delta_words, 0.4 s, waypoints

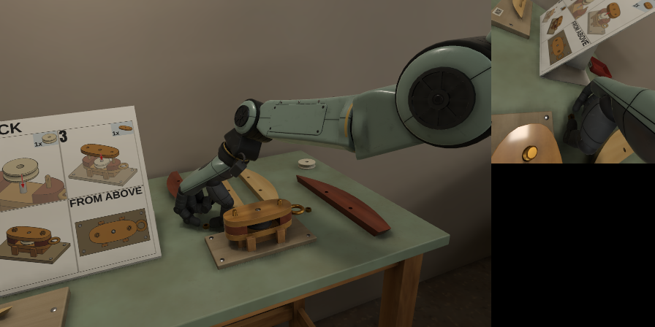R -111 377 613, 0 100 0, -96 0 29, 9, tips 22 36 129, 24 76 131, 8 52 84, -13 48 74. Base. Camera 378, -2 36 93, 100 6 0

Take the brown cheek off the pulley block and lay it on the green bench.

R up 18 close 1t500499500i500501500m500501505r500501505 B500500500
